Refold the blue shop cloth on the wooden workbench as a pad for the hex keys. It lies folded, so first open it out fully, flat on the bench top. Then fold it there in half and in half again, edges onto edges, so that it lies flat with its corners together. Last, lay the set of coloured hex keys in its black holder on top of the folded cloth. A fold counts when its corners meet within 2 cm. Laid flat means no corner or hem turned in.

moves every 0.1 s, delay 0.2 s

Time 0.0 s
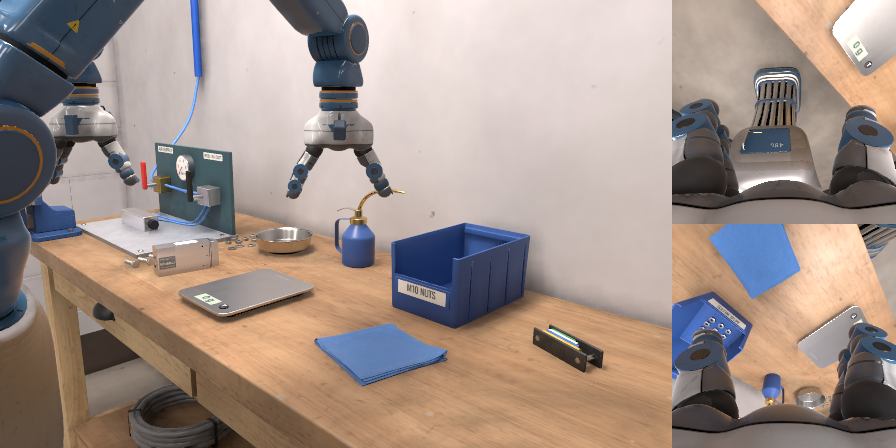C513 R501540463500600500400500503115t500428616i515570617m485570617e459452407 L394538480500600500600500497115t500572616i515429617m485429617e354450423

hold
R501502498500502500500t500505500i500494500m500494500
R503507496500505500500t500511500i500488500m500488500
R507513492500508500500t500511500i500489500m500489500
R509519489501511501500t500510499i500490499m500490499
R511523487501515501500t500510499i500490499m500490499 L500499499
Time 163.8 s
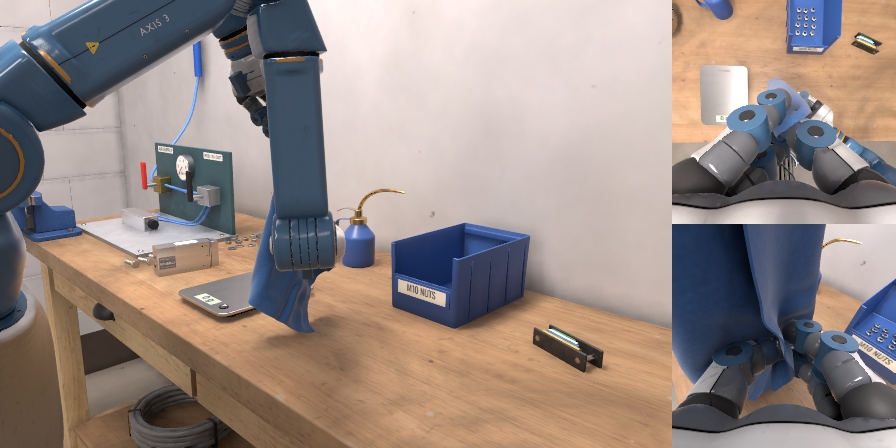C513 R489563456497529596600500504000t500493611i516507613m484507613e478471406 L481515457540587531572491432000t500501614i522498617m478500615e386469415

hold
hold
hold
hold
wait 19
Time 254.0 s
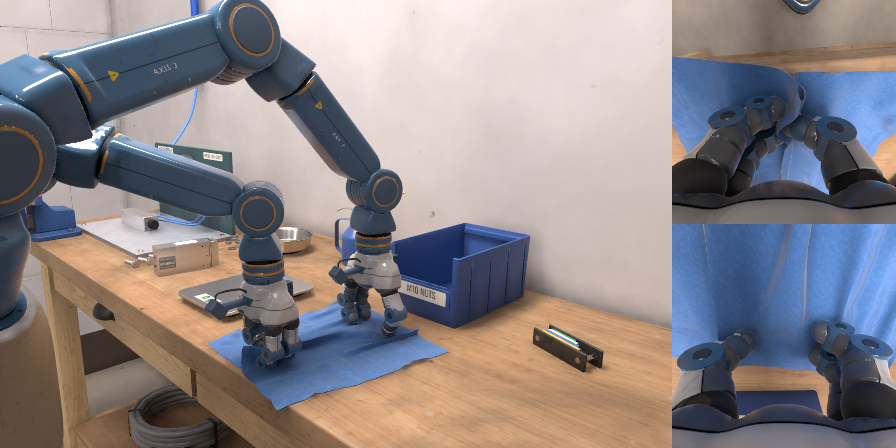C513 R515596463501600499438501579052t500462616i515536617m485537617e467488435 L476598433503600501433501574000t500508610i516493612m485492613e401522418

R500502500t500505500
Rt500505500i500495500m500495500
R500503500t500505500i500495500m500495500
Rt500505500i500495500m500495500
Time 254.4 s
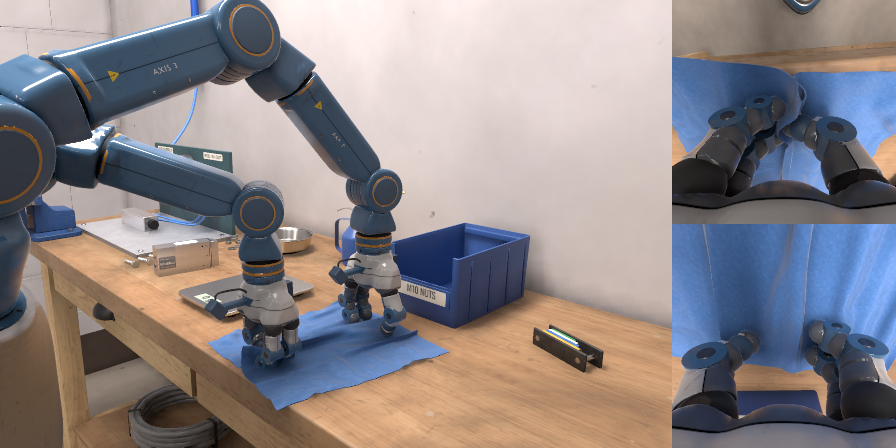C513 R516596463501600499438501579043t500467616i515531617m485533617e467488435 L476598433503600501433501574000t500508610i516493612m485492613e401522418

Rt500505500i500495500m500495500
Rt500505500i500495500m500495500
Rt500505500i500495500m500495500
Rt500505500i500495500m500495500
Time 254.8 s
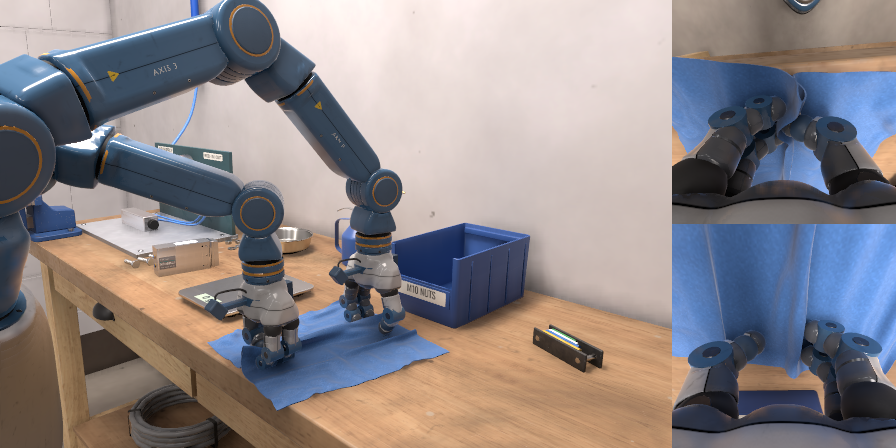C513 R516596464501600499438501579032t500472616i515526617m485528617e467488436 L476598433503600501433501574000t500508610i516493612m485492613e401522418

Rt500505500i500495500m500495500
Rt500505500i500495500m500495500
Rt500505500i500495500m500495500
Rt500505500i500495500m500495500
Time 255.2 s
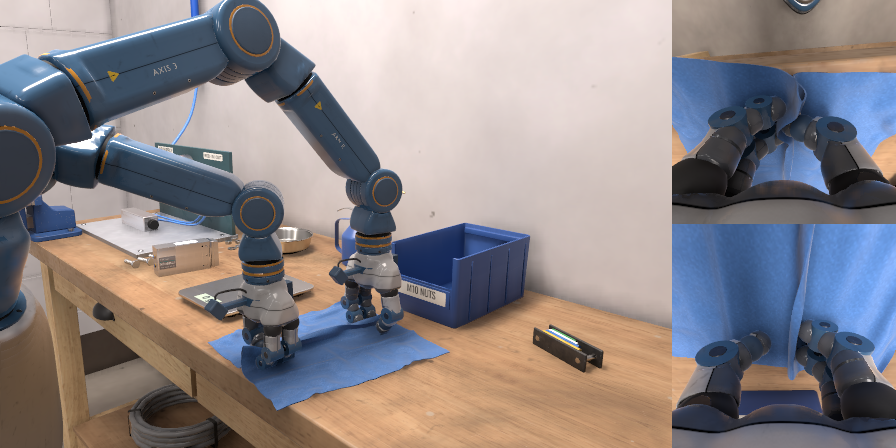C513 R516596464501600499438501579022t500478616i515521617m485522617e467488436 L476598433503600501433501574000t500508610i516493612m485492613e401522418

Rt500505500i500495500m500495500
R500502499t500505500i500495500m500495500
Rt500505500i500494502m500495500
R500503500t500505500i500494503m500494502
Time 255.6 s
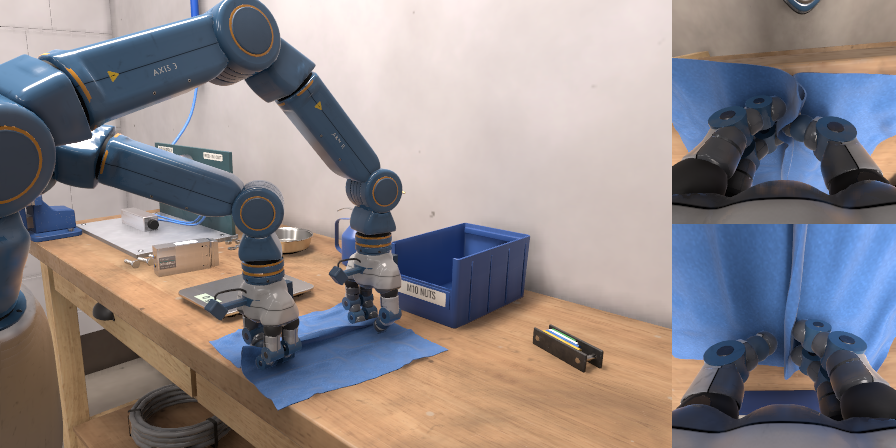C513 R516596464501600499438501579011t500483616i515516618m485517617e467488435 L476598433503600501433501574000t500508610i516493612m485492613e401522418

Rt500505500i500493501m500493502
Rt500505500i500495500m500492501
R501504498t500505500
Rt500505500i500497499m499500500
